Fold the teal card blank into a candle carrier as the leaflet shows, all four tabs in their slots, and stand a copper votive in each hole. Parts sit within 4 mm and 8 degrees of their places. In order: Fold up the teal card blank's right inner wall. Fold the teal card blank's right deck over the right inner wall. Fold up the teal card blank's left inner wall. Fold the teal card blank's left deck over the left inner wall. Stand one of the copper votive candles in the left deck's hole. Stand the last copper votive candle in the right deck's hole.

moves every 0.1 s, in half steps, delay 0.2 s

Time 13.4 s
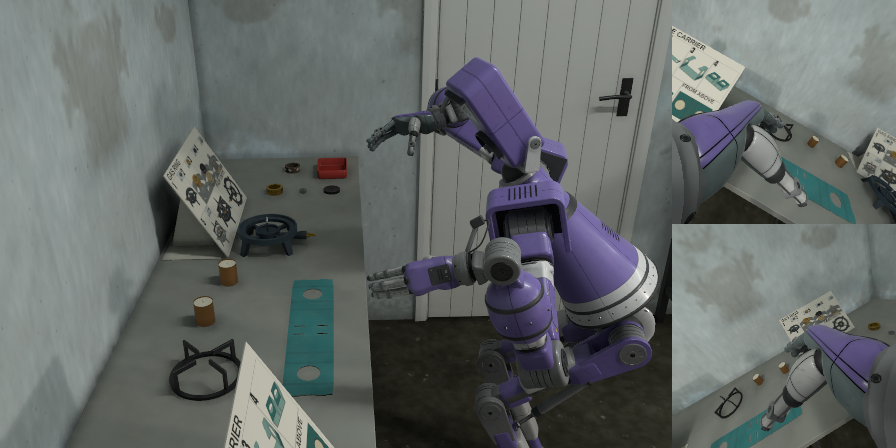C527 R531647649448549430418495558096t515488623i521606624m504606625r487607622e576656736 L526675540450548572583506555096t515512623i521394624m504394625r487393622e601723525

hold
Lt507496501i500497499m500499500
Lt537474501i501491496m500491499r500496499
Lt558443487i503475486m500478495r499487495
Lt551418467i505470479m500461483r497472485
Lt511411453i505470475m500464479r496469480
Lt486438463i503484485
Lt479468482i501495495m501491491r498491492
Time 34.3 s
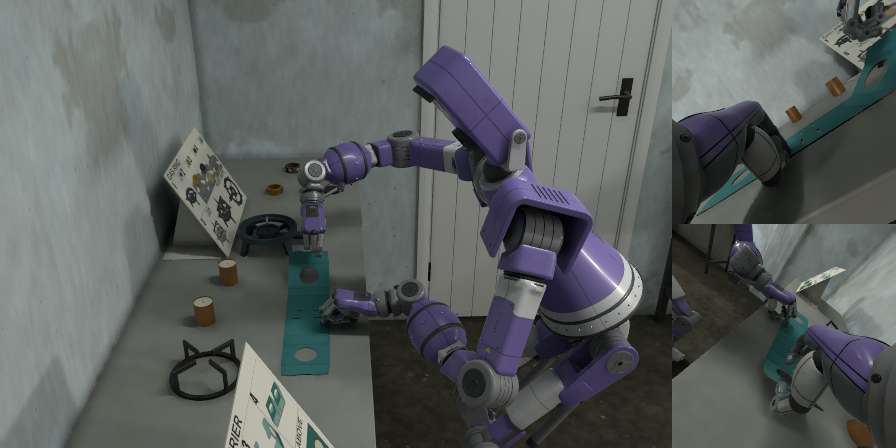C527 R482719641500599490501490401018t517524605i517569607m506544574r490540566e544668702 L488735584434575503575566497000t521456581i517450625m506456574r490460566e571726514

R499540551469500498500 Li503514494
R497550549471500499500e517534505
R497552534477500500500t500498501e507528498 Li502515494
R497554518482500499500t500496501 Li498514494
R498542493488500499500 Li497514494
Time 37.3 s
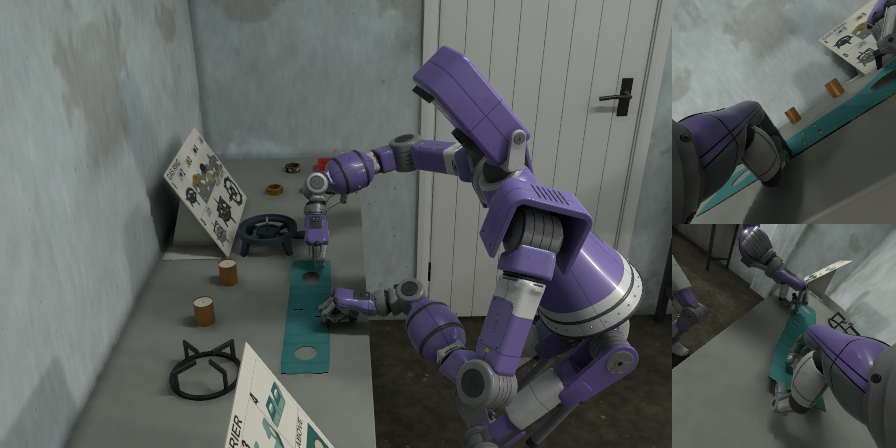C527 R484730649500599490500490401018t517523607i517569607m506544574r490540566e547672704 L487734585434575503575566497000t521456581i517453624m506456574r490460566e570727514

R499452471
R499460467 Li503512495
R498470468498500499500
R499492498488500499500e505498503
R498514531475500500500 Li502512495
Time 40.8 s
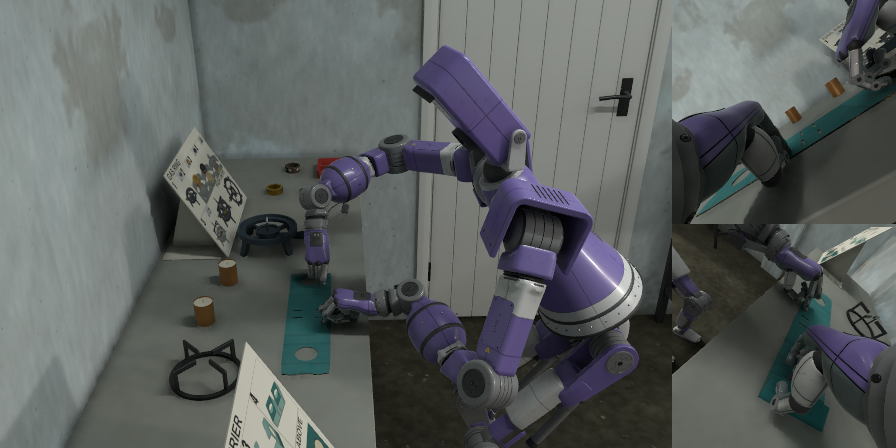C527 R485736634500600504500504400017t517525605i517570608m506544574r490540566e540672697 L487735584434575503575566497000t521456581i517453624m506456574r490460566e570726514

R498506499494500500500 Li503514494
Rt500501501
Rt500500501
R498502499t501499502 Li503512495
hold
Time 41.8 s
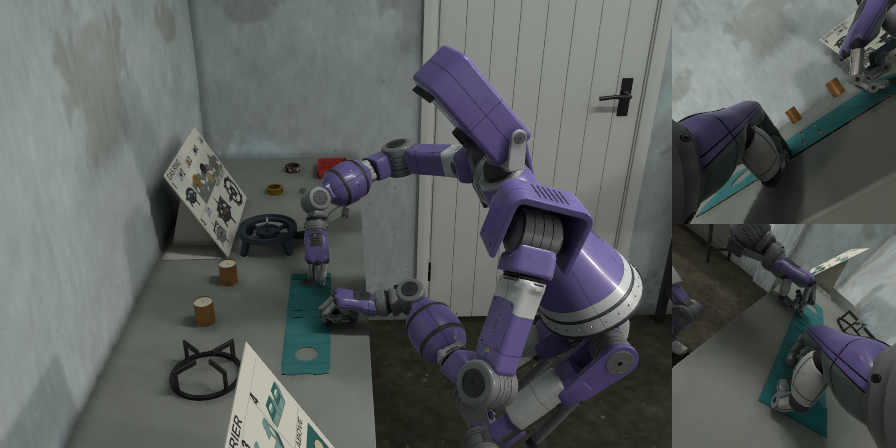C527 R485737633500600499500499400016t517526606i517570608m506544574r490540566e541673698 L487735584434575503575566497000t521456581i517453624m506456574r490460566e570726514

R498492514531500500500
R496482522521500499500t501499500
R498474531508500500500
R496478540494500500500 Li502510496
R495486542484500500500t500501499
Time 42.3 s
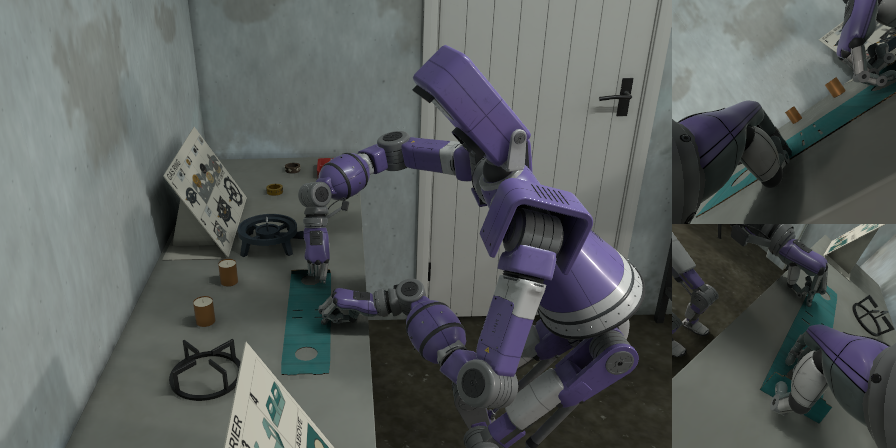C527 R485732639500598519500519402018t517524607i517570608m506544574r490540566e539667697 L487734584434575503575566497000t521456581i517453624m506456574r490460566e570726514

R496494530 Li501509496
R497498512494500500500
hold
hold
R498502499 Li501510495
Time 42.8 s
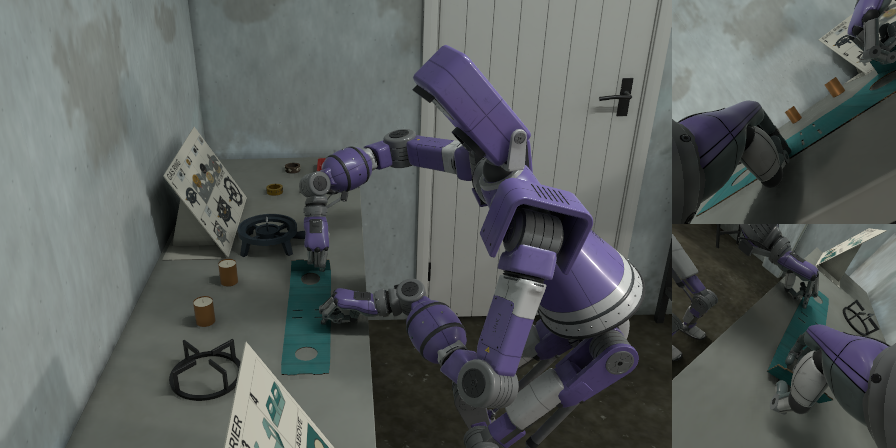C527 R484730645500599511500511401017t517524606i517570608m506544574r490540566e543668701 L488735584434575503575566497000t521456581i517451625m506456574r490460566e570726514

hold
R498504499 Li500509496
Li502513495
Li502514495
hold
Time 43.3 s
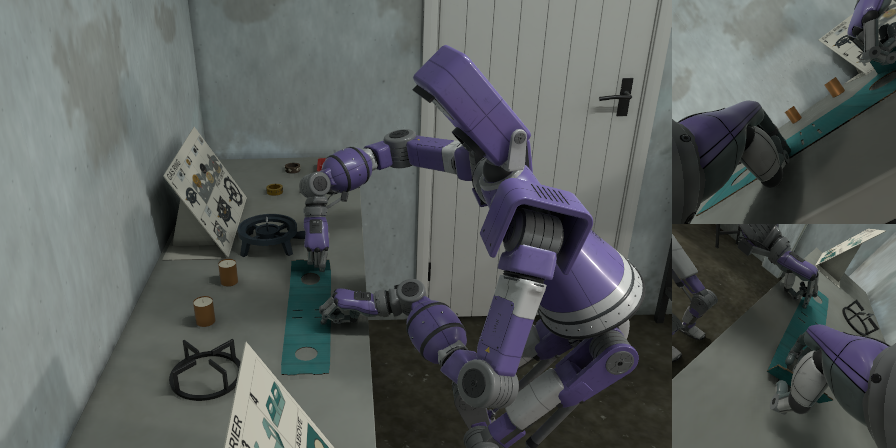C527 R484731644500599511500511401017t517525606i517570608m506544574r490540566e543668701 L488735584434575503575566497000t521456581i517450625m506456574r490460566e571726514

hold
Rt500505500i501495500 Li503514494
hold
Ri501495500
Ri500495500
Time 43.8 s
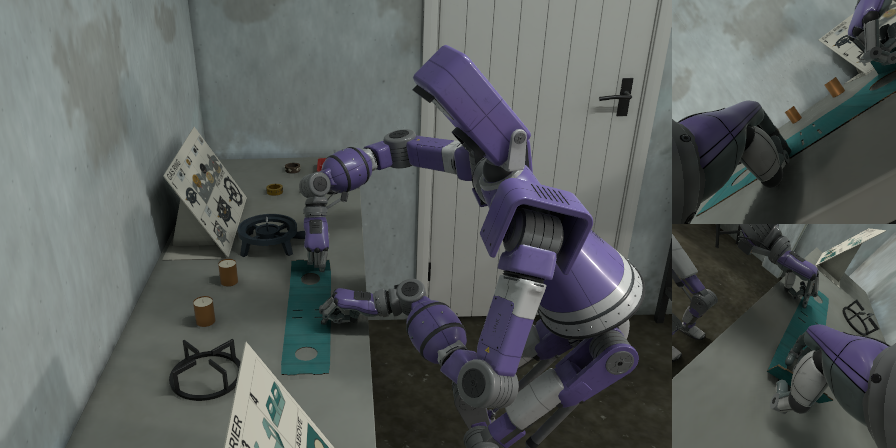C527 R484731644500599511500511401012t518528606i518566608m506544574r490540566e543668701 L488735584434575503575566497000t521456581i517451625m506456574r490460566e570726514

Rt500501500i500495500 Li503514494
Rt500501500i500495500
Rt500503500i501495500 Li503515494
Rt500504500i501495500
Rt500504500i501495500
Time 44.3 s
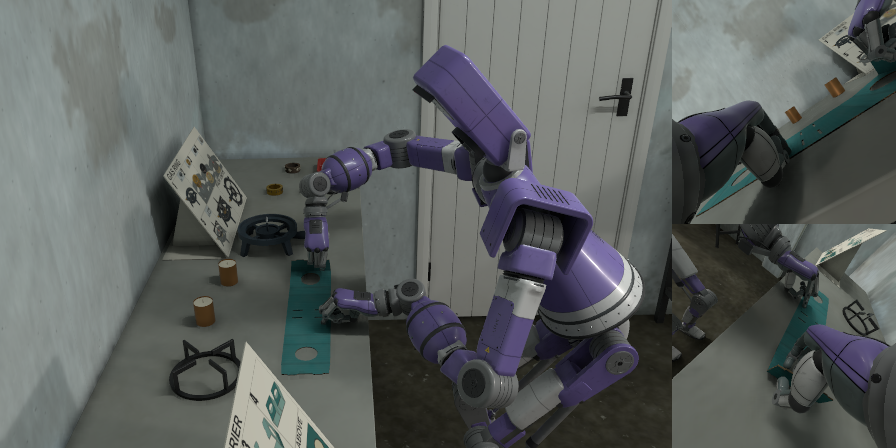C527 R484731644500599511500511401006t517531606i518560608m506544574r490540566e543668701 L488735584434575503575566497000t521456581i517451625m506456574r490460566e570726514

Rt500504500i500495500
R498502499t500503500i500495500
Rt500503500 Li503514494
Rt500503500
Rt500503500i500499499
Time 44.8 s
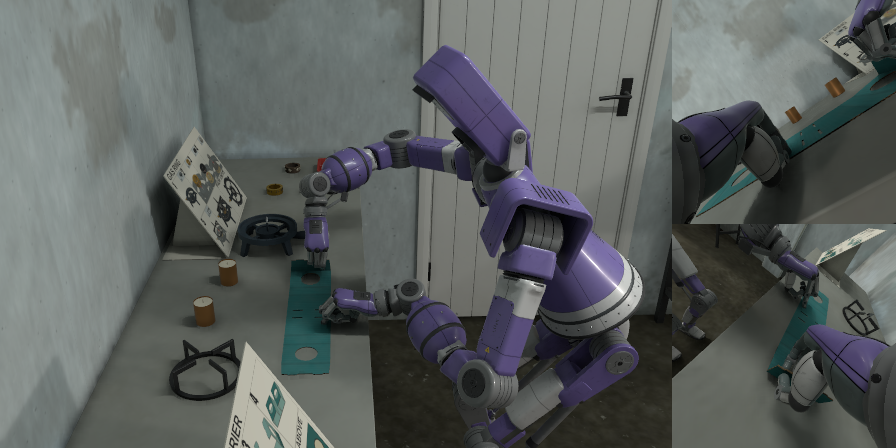C527 R484731644500599511500511401000t518536607i519553609m506544574r490540566e542668701 L487735584434575503575566497000t521456581i517452624m506456574r490460566e570726514

Rt500500499i501497498r500500499
Rt500502498i501495497m500500498r500500497
Rt501504496i502493495m500500497
Ri501494496m500500497r500500497
R497494495509500498500t501506497i501493496m500500497r500500497
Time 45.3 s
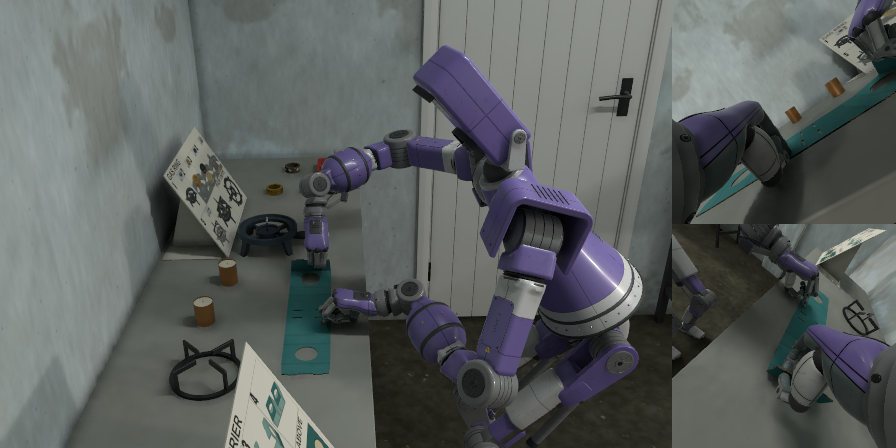C527 R484731644500599511500511401000t518537606i520552608m506544572r490540564e542668701 L487735584434575503575566497000t521456581i517452624m506456574r490460566e570726514

R498480483523500500500m500500497e474472481
R499468471533500500500m500500497r500500497
R499466465537500500500i500494497m500500497r500501497
R498472460537500500500
R500478454537500500500m500500497r500501497
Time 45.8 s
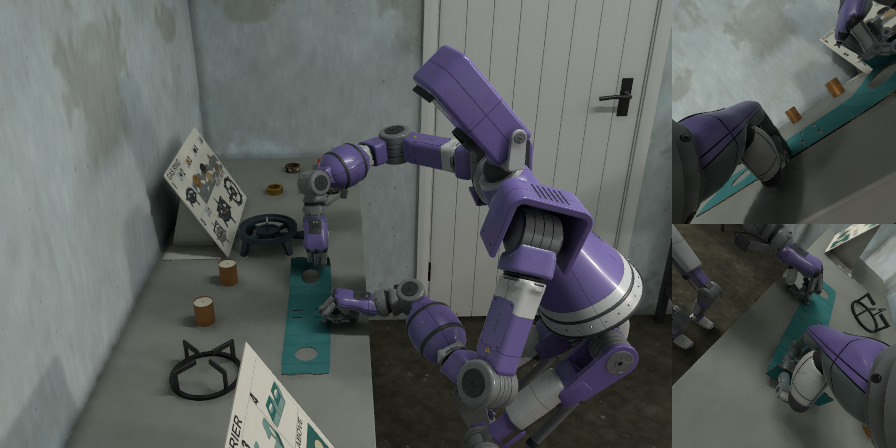C527 R484725640500595531500531405000t518537606i520551608m506544568r490540560e536662695 L487735584434575503575566497000t521456581i517452624m506456574r490460566e570726514

R500482452537500500500 Li503513494
R498488452533498500500m500500497r500501498
R500494463525498500500
R499500479513500499500 Li503514493
Rm500501499r500501499 Li503514494
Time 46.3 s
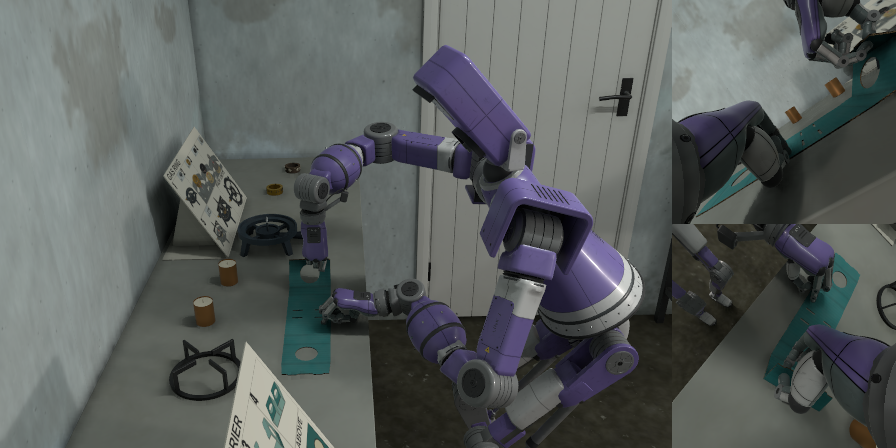C527 R484720631499582557500557418000t518536606i519551609m506544564r490542556e525656681 L488735584434575503575566497000t521456581i517452625m506456574r490460566e570726514

Li503513494
Li502513495
Rt501506499i501496498 Li503514494
Rt501500506i498507509m500500501r500500501
Rt501480517i495530517m500500502r500499503 Li503515494
Rt493461517i496547514m500500506r500497506
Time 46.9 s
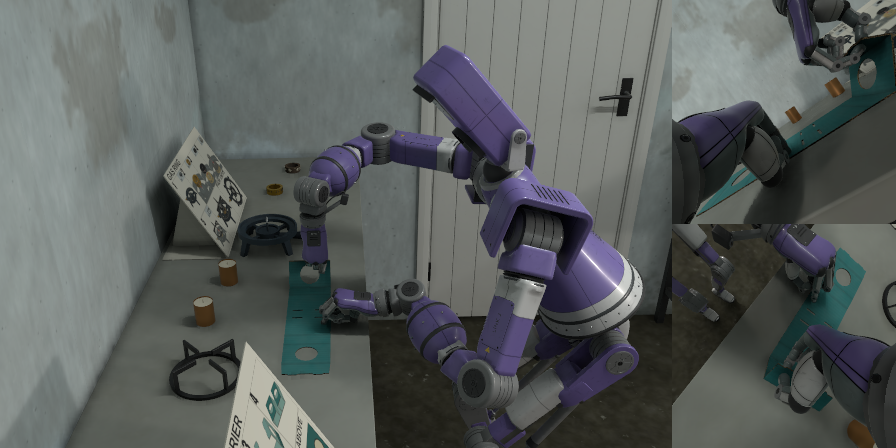C527 R484720630500581559499559419000t518536607i519552610m506545563r490543556e524656679 L488735584434575503575566497000t521456581i517451625m506456574r490460566e570726514

Rt496459510i499544505m500501508r500498507
Rt500474502i501525498m500500506r500498507
Rt502487498i501510497m500499505r500500505
Rt501494498i500503499m500499504
Rt499496499 Li503514494
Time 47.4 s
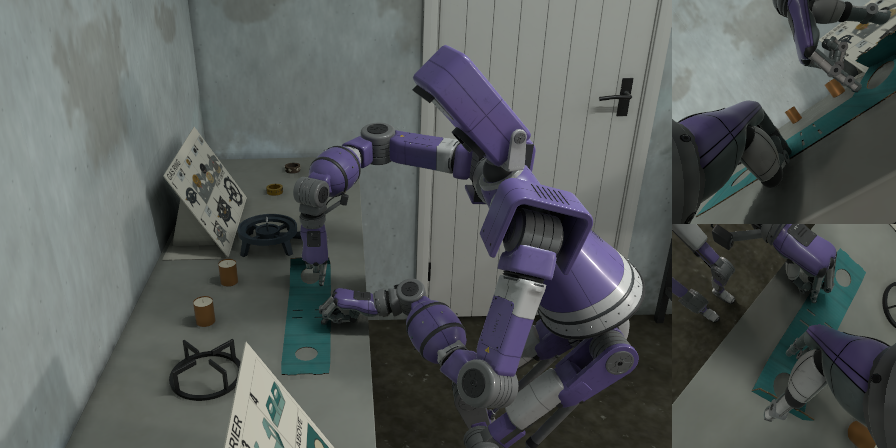C527 R484720630500581559500559419067t516493624i515603624m506545571r490540564e524656679 L488735584434575503575566497000t521456581i517452625m506456574r490460566e570726514

Rm500500501
hold
R496500501496500499500
R488500505484500500500e511500520
R480500511471500501500
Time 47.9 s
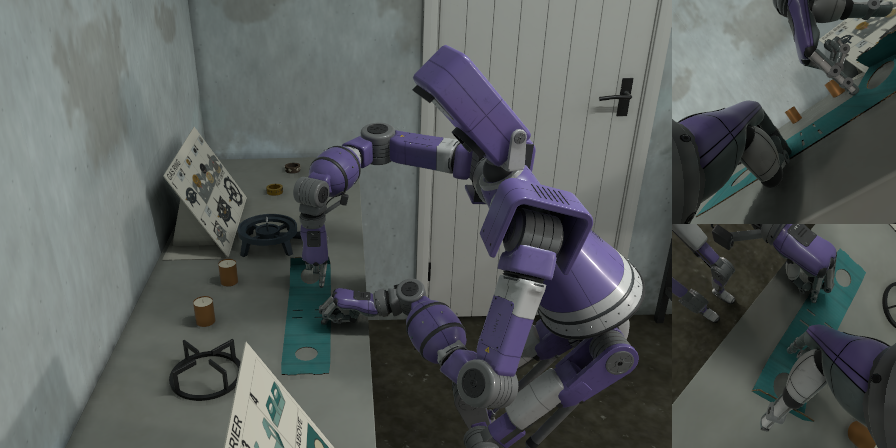C527 R484720630500581558500558419072t515488623i515606624m506544574r490540566e525656679 L487735584434575503575566497000t521456581i517452624m506456574r490460566e570726514

R477500515465500499500
R477500515461500498500
R476500512461500500500
R476500514461500500500
R476502514461500500500
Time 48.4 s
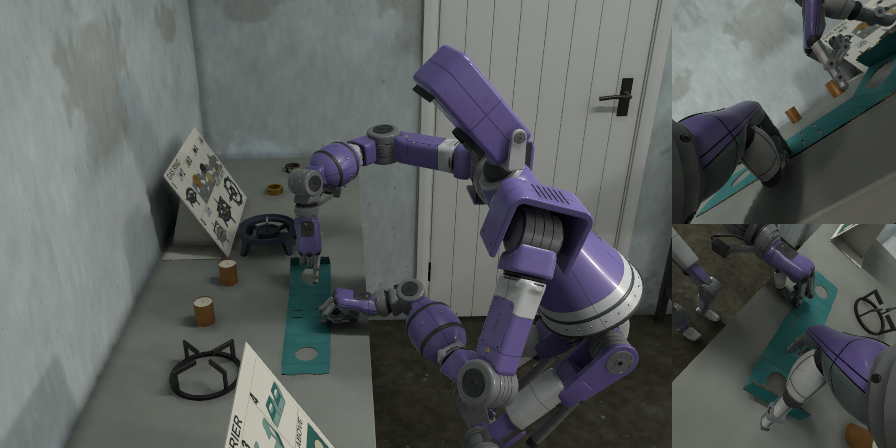C527 R479720632500595531500531405072t515488623i515606624m506544574r490540566e530661688 L487735584434575503575566497000t521456581i517452624m506456574r490460566e570726514

R477502515463500500500
R477502515463500500500
R477502515461500498500
R478506511463500498500e509528505
R478508511463500500500e502530499
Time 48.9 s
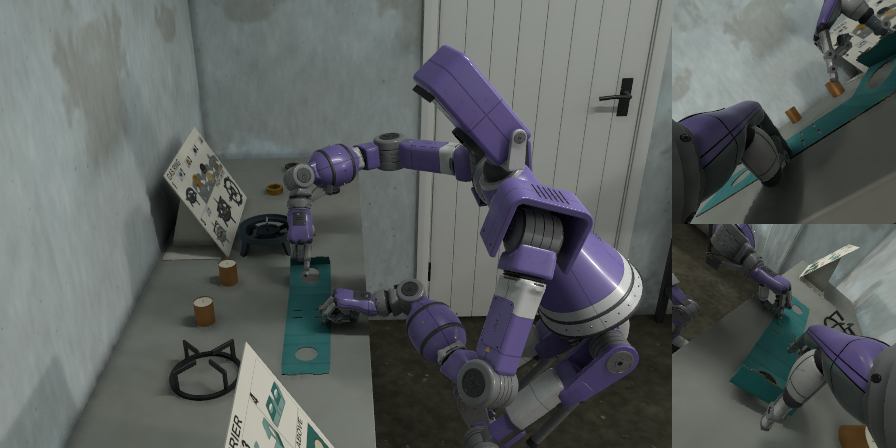C527 R473720635500600497500497400072t515488623i515606624m506544574r490540566e535669693 L487735584434575503575566497000t521456581i517452624m506456574r490460566e570726514

R479510509463500500500e503532495
R481512507461500500500
R482514506461500500500
R482512504463500500500
R485508494463500498500
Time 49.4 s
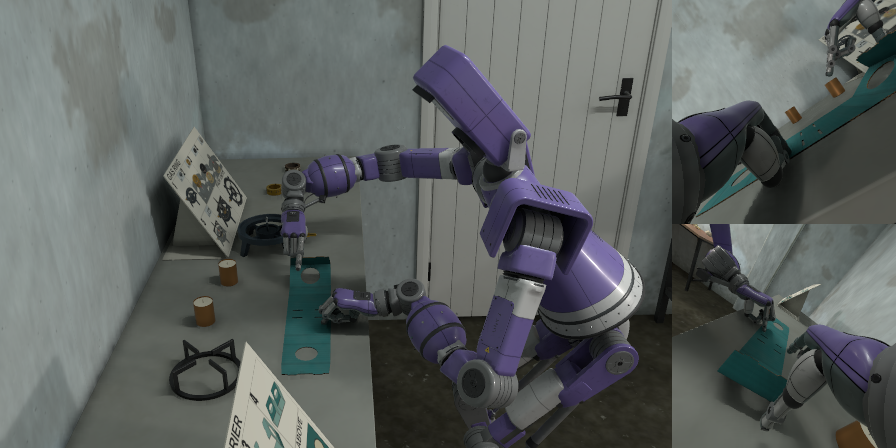C527 R469722636500593463500463407072t515488623i515606624m506544574r490540566e535677691 L487735584434575503575566497000t521456581i517452624m506456574r490460566e570726514

R488500482465500499500e492540469
R494488467471500499500e497538474 Li503513494
R497482456478500498500e501530482
R498480452485500500500
R500484452 Li503514493
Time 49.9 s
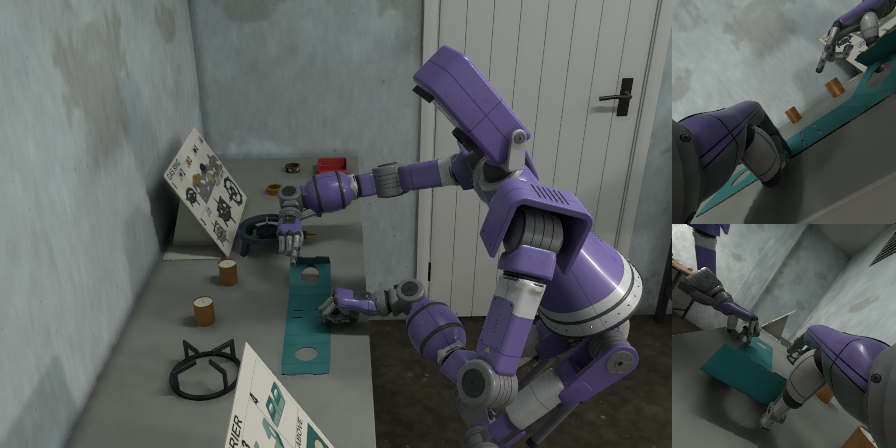C527 R466720629500579439500439421073t515487623i515606624m506544574r490540566e534687684 L487735584434575503575566497000t521456581i517452625m506456574r490460566e570726514

R500484454 Li503514494
R498488460502500499500 Li503513494
R498494475t500502501 Li502512495
R499500489500500500500 Li503513494
R498502499
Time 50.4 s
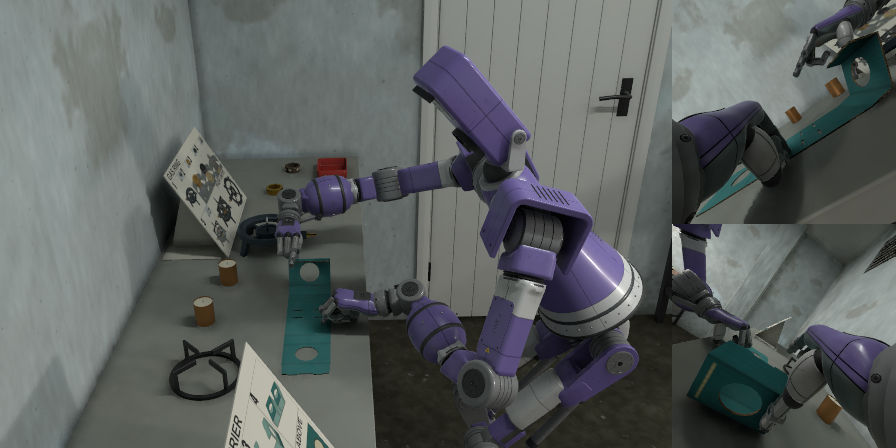C527 R467716619500578437500437422074t515486622i515606624m506544574r490540566e533688683 L488735584434575503575566497000t521456581i517451625m506456574r490460566e570727514

Rt500504501
Li503515494
Li502512495
Rt500503501 Li503514494
Li503514494
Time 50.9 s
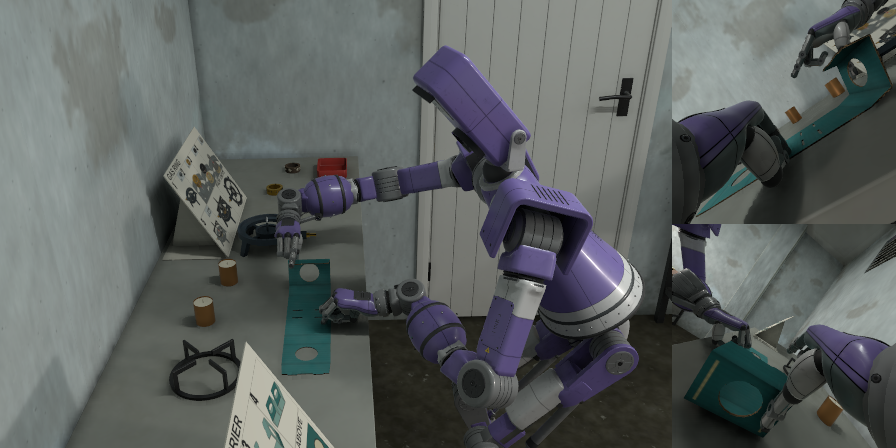C527 R466716619500578437500437422072t515487623i515606624m506544574r490540566e533688683 L488735584434575503575566497000t521456581i517452625m506456574r490460566e570727514

R499500496
R499498487504500499500
R499496481508500500500
R498492477508500500500t501503501
R498492475508500500500
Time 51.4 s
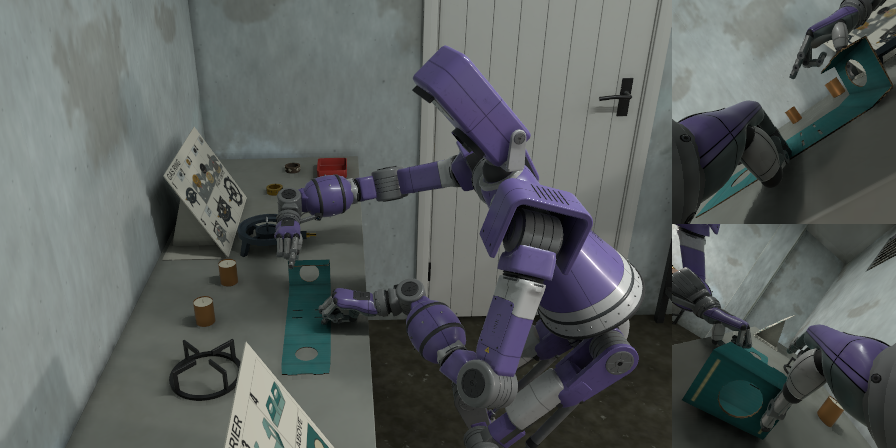C527 R466716617500580439500439420072t515487622i515606624m506544574r490540566e533687683 L487734584434575503575566497000t521456581i517453624m506456574r490460566e570727514

R499494471510500501500
R500496469512500501500t500503501
R500500467515500500500t500502500 Li502512495
R499504465516500500500t500500499
R498506462516500500500t500498499e483480485
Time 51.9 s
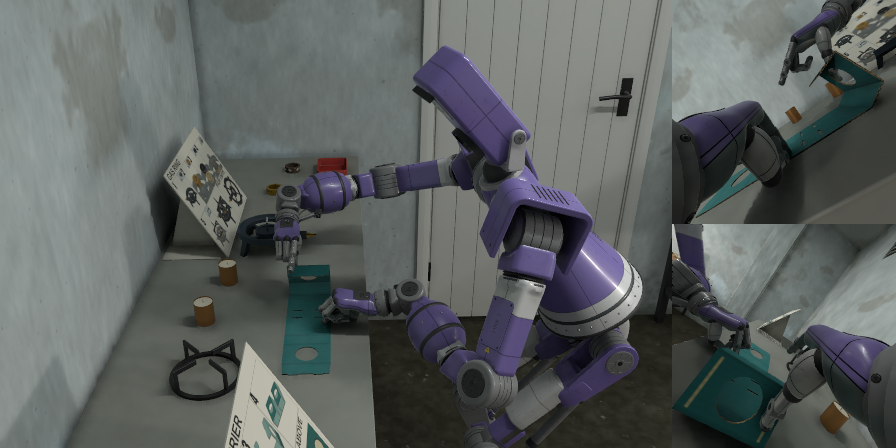C527 R467715610500585448500448415073t515487622i515606624m506544574r490540566e531684682 L487734584434575503575566497000t521456581i517453624m506456574r490460566e570727514

R500510463519500499500t499495498 Li501511494
R499514465519500499500t499499500
R498518468518500501500t499499500 Li501511495
R498520468516500500500 Li502511495
R498518475514500502500
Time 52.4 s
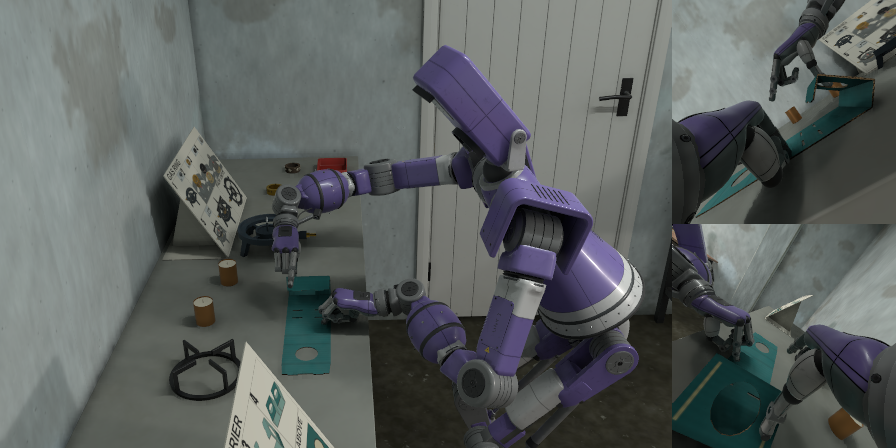C527 R467717602501593463500463407079t514480619i515606624m506544574r490540566e527680677 L487734584434575503575566497000t521456581i517453624m506456574r490460566e570726514

R499512487 Li501510495
Li498509495
R498502501 Li496508496
Li495507496
Li499510495
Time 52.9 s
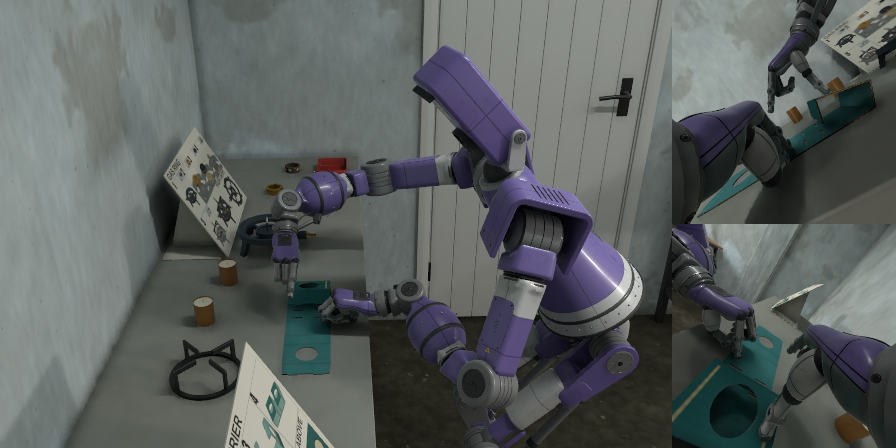C527 R467720599500595469500469405080t514480619i515606624m506544574r490540566e525679675 L488734584434575503575566497000t521456581i519452625m506456574r490460566e570726514

Li501510495
Li501511495
Li501510496
R499504498 Li501511496
R498504491t499502501
R497504487 Li502513495
R498504485 Li502512495
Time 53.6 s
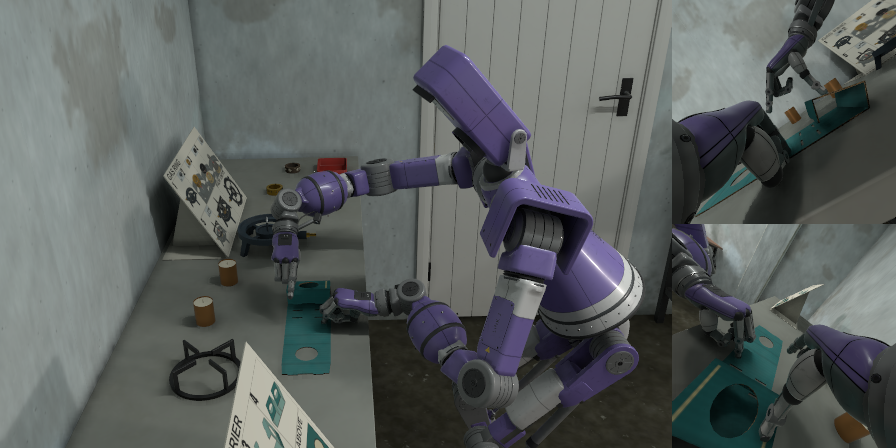C527 R467720598500595469500469405080t514480619i515606624m506544574r490540566e525679674 L488735585434575504575566497000t521456581i517451625m506456574r490460566e571727514

R497504487
R498504491
hold
Li502512495
Li502513495
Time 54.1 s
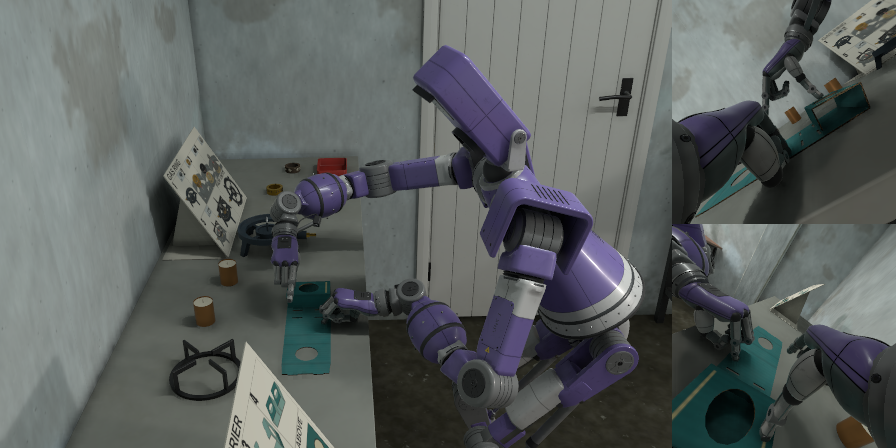C527 R467720596500595469500469405080t514480619i515606624m506544574r490540566e524679673 L488735585434575504575566497000t521456581i517452625m506456574r490460566e570727514

hold
Li502512495
Rt501502501
hold
R499502498
R498500493
R499500489
R498500491
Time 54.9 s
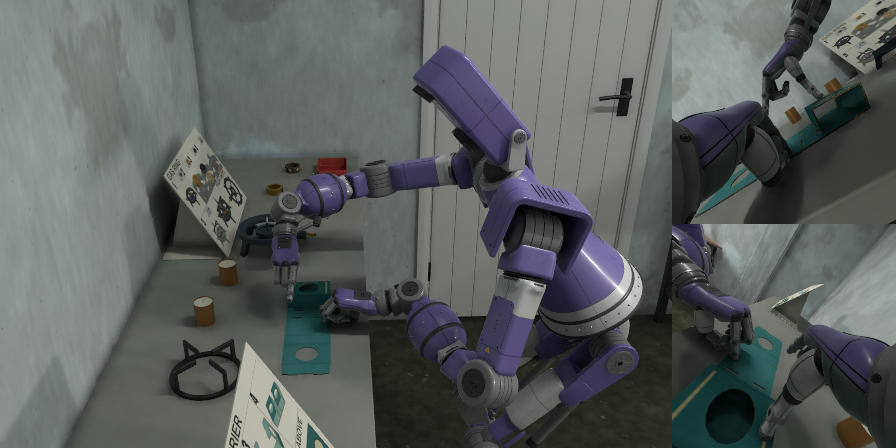C527 R467720595500595469500469405079t514480619i515606624m506544574r490540566e524679673 L488735584434575503575566497000t521456581i517452625m506456574r490460566e570726514

Rt500501500
hold
hold
hold
R497500495t500500501
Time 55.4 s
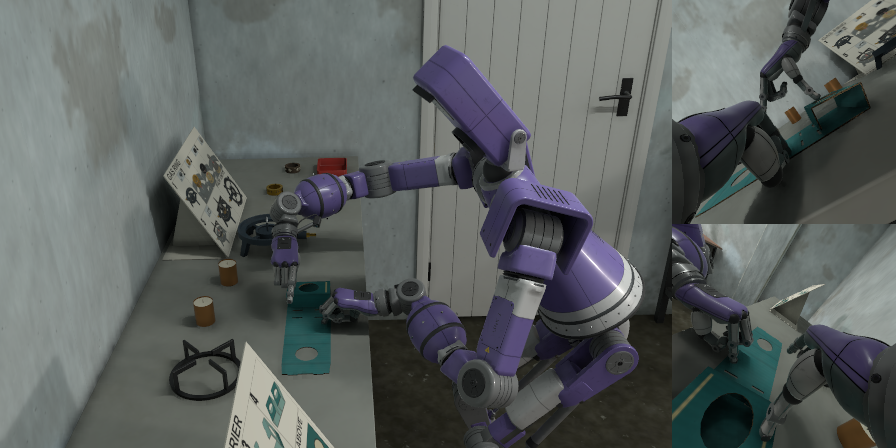C527 R467720594500595469500469405080t514480619i515606624m506544574r490540566e524679672 L488735584434575503575566497000t521456581i517452625m506456574r490460566e570726514

R498500491
R498500491
Rt501503501
Rt501504501
hold
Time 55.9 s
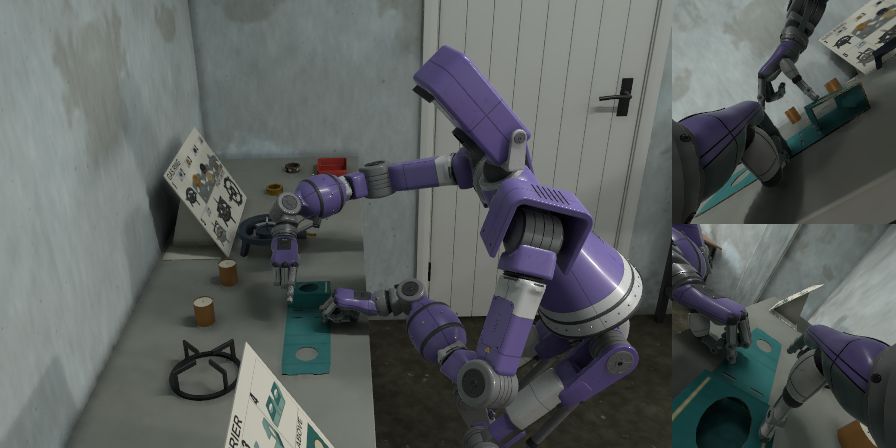C527 R467719593500595469500469405081t514479619i515606624m506544574r490540566e524679671 L488735584434575503575566497000t521456581i517452625m506456574r490460566e570726514

Rt500501500
hold
hold
R499502496
R498502491
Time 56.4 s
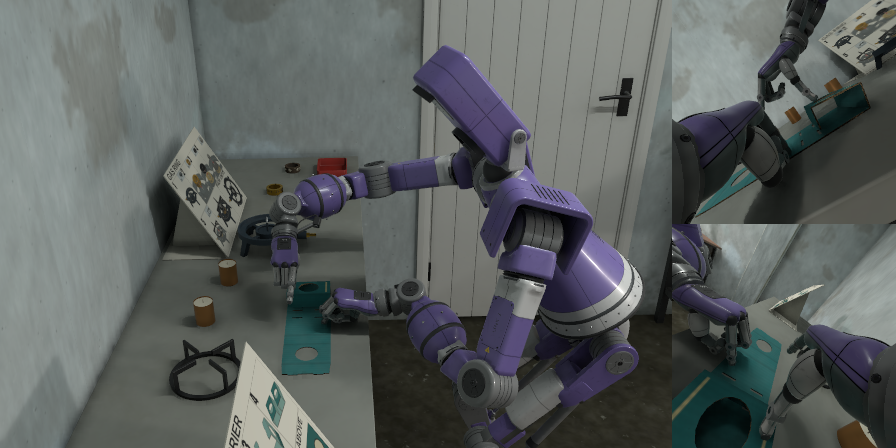C527 R467719593500595469500469405079t514481619i515606624m506544574r490540566e524679671 L488735584434575503575566497000t521456581i517452625m506456574r490460566e570726514

R498502491
hold
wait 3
R498502493
R499500489
Rt500501501
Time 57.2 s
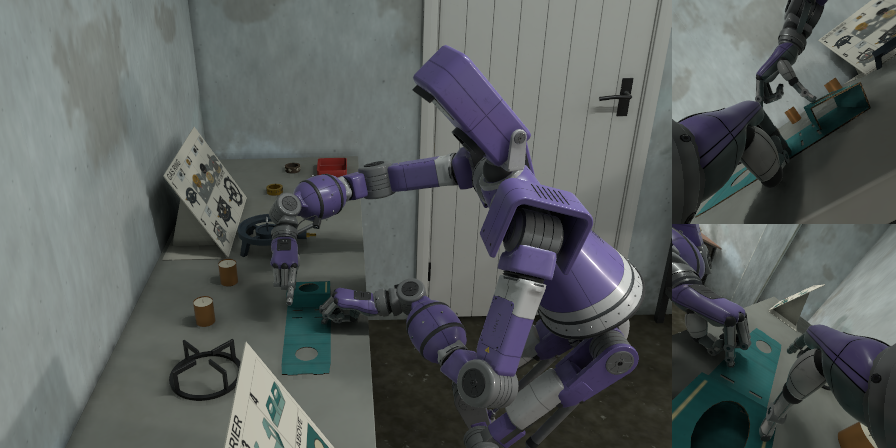C527 R467719592500595469500469405080t514480619i515606624m506544574r490540566e523679670 L488735584434575503575566497000t521456581i517452625m506456574r490460566e570726514

hold
hold
hold
hold
R498502493
R498502491
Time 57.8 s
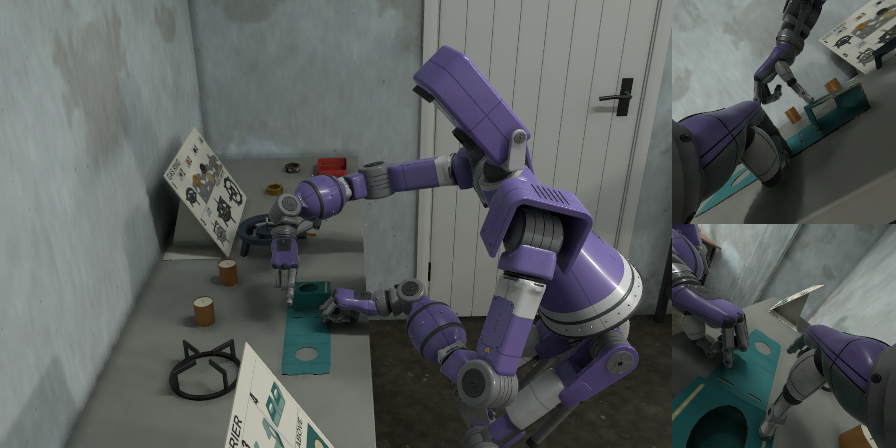C527 R467719590500595469500469405079t514480619i515606624m506544574r490540566e523679670 L488735584434575503575566497000t521456581i517452625m506456574r490460566e570726514

R498502491
hold
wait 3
R499502496
R498500493
R498500493
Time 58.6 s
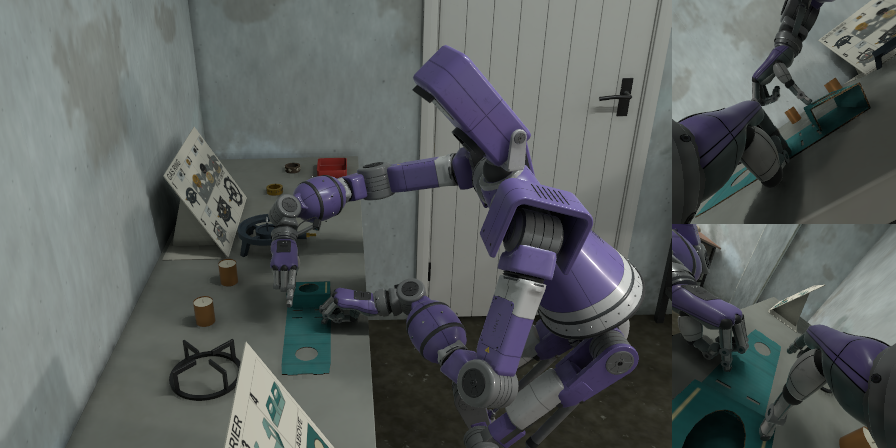C527 R467719589500595469500469405079t514480619i515606624m506544574r490540566e523679669 L488735584434575503575566497000t521456581i517452625m506456574r490460566e570726514

hold
hold
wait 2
R498492516498500499500t501514504i500495501e503492513
R498480532494500498500t501520505i500490502e507490527
R496474545490500499500t501519504i500488501e514494535
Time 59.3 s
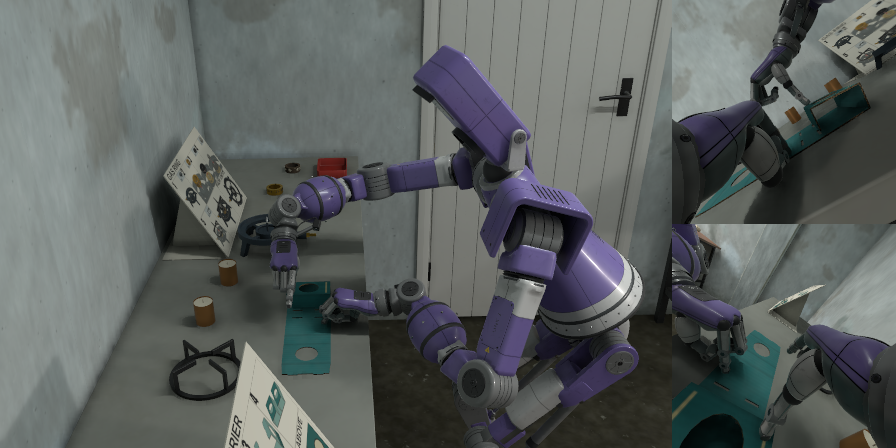C527 R467719588500595469500469405079t514481619i515605624m506544574r490540566e523679669 L488735584434575503575566497000t521456581i517452625m506456574r490460566e570726514

R498476547488500499500t500513502i500486500
R497476551486500498500t500507501i500488500
R498480553486500498500i500488500
R497482557485500500500t500502498i500494500
R498484564485500500500t500507499i500495500
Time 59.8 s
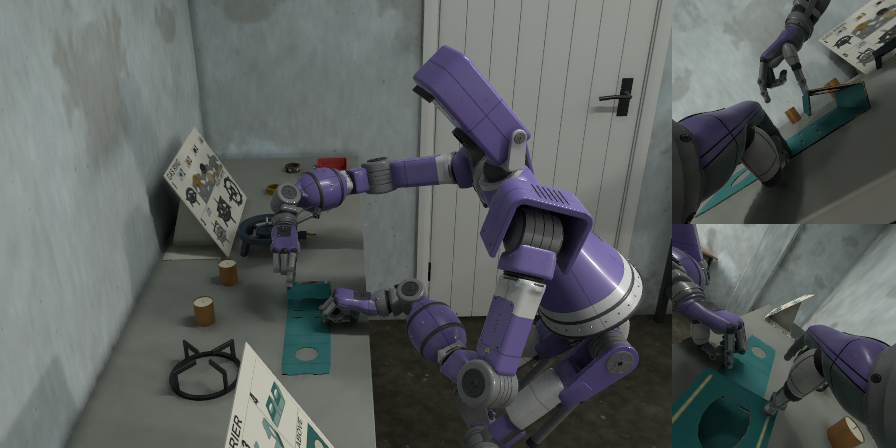C527 R466712600500592460500460408046t515504626i515586625m506544574r490540566e527679678 L488735584434575504575566497000t521456581i517452625m506456574r490460566e570726514

R498486570486500498500t500511500i500496500
R497486572488500499500t500501500i500498500e517498529
R497490574488500499500t500504500i500493499m500500499r500500499e518496527
R497496572490498499500t500501500i500499500m500499500r501500500
R497506567492498498500t500504500m500500501r501500500
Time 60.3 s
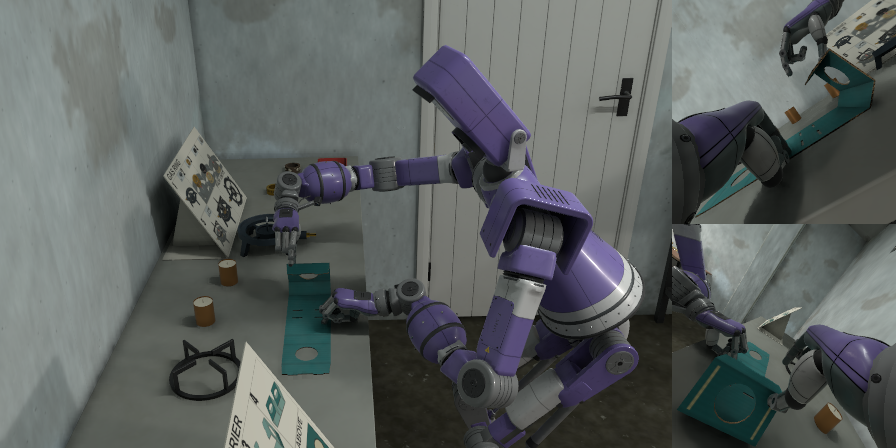C527 R466707617500586449500449414035t515511624i515578625m506544574r490540566e532680686 L488735584434575504575566497000t521456581i517452625m506456574r490460566e570727514

R497510565494500498500t500504500m500500501r500500501
R498512564494500498500i500496500m500500499r499500500
R497512557496500501500i499500500m500500499
R497508534
Rt500501500m500500501
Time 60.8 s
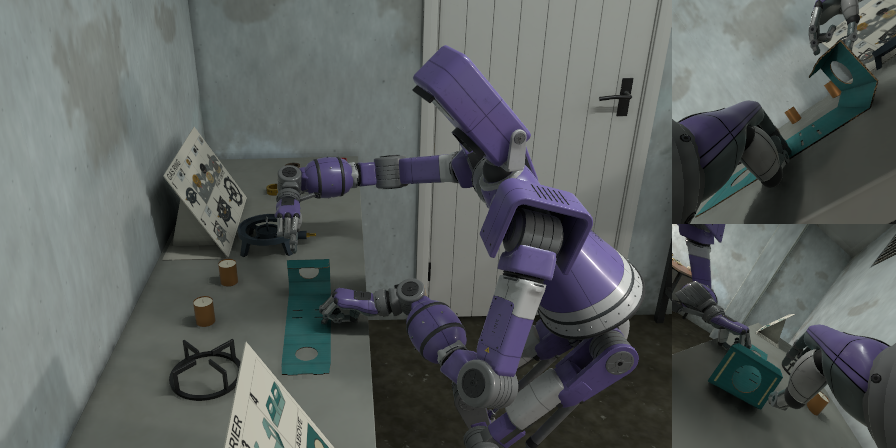C527 R466708634500582443500443418029t515515624i515575625m506543574r490540566e534681688 L488735584434575503575566497000t521456581i517452625m506456574r490460566e570727514

R498502501i500501500
hold
R498502499
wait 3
R498528491
R498552483
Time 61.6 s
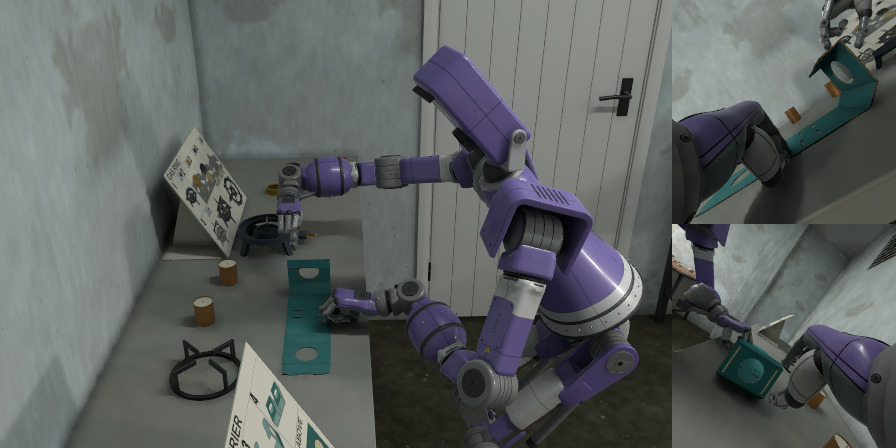C527 R466709637500582443500443418029t515516624i515577625m506543575r490540566e535681689 L488735584434575503575566497000t521456581i517452625m506456574r490460566e570727514

R498560475e496520484
R498548470
R498532462
R500518452498500499500
R500516446
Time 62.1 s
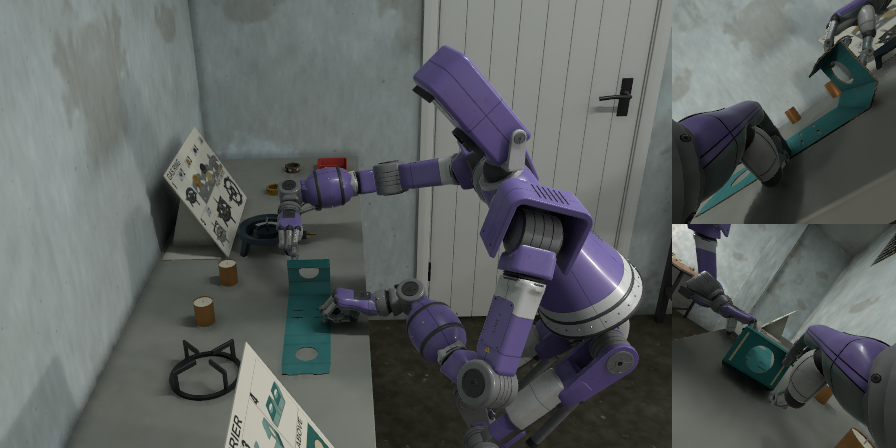C527 R466720632500582443500443418029t515516624i515577625m506543575r490540566e534686685 L488735584434575503575566497000t521456581i517452625m506456574r490460566e570727514

R499522448
R498524454506500500500
R498520460516500500500
R498512468523500500500
R499506473525500500500
